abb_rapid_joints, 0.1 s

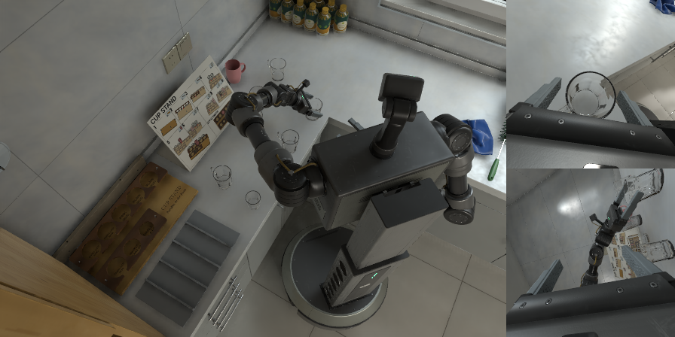R joints -27 19 -45 136 22 1 -93, 342 -84 196, 90 39 20, 12 21 -97, 110. L joints 82 10 -118 72 -14 21 -108, 582 -68 70, -1 -75 -66, -100 1 0, 103. Torso joints 764. Base. Camera -396 482 1468, 48 -11 -87, -32 -95 -5
T_ROB_R: MoveAbsJ [-26.9,19.1,-44.6,136.2,22.2,0.8,-92.9], vmax, fine, tool0;
T_ROB_R: g_MoveTo 110.0;
T_ROB_L: MoveAbsJ [81.5,10.5,-118.0,71.7,-13.7,20.8,-107.9], vmax, fine, tool0;
T_ROB_L: g_MoveTo 103.4;
Set_torso [764.2];
Set_base [0.0,0.0,0.0];

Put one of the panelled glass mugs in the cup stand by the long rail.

T_ROB_L: MoveAbsJ [81.5,10.6,-118.1,71.7,-13.7,20.9,-107.9], vmax, fine, tool0;
T_ROB_L: g_MoveTo 63.4;
